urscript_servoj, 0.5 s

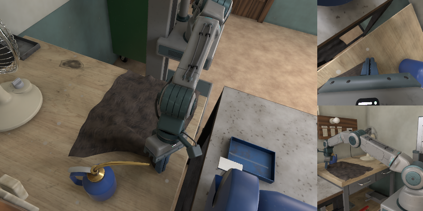R joints 79 59 -14 47 15 55 -61, 132 -766 25, 4 -35 -94, -51 -82 28, 2. Torso joints 330. Camera 162 -979 590, -16 59 -79, 93 36 8
servoj([1.3856, 1.0269, -0.2425, 0.8152, 0.2596, 0.9637, -1.0634])
rq_move(249)
set_torso([0.330])

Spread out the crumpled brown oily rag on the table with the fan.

servoj([1.3857, 1.0279, -0.2423, 0.8155, 0.2597, 0.9624, -1.0634])
rq_move(184)
